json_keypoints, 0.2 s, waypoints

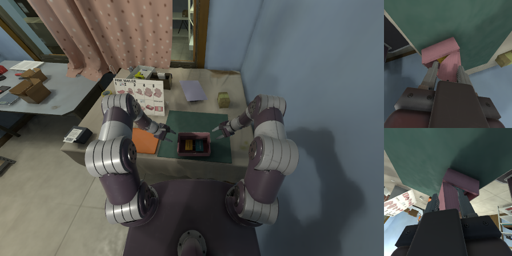R 487 -165 895, 16 53 -84, -84 -37 -39, 48. L 465 135 895, 14 -52 -84, 85 -37 38, 48. Base. Head 0 54. Camera 16 0 1628, 58 0 -81, 0 -100 0
{"right": {"points": [467.9, -227.6, 995.6, 515.0, -151.9, 908.4, 458.1, -177.2, 882.0]}, "left": {"points": [447.6, 197.8, 996.2, 493.6, 122.6, 908.1, 436.2, 147.4, 882.8]}, "base": [0.0, 0.0, 0.000], "head": [0.001, 0.950]}

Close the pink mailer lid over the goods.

{"right": {"points": [461.3, -222.3, 993.5, 507.8, -146.7, 905.9, 450.8, -172.1, 879.9]}, "left": {"points": [461.2, 192.6, 994.6, 507.1, 117.3, 906.5, 449.9, 142.6, 880.9]}, "base": [-0.2, -0.2, 0.000], "head": [0.000, 0.948]}
